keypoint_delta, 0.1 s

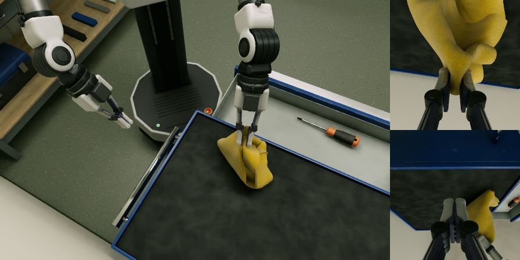R -211 649 384, 51 83 -24, 43 0 90, 0. L 86 655 333, -10 82 -57, 98 0 -18, 10. Camera 1766, -5 88 48, 100 5 0

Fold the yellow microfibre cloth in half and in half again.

R500500500 L495495500494500502503500501
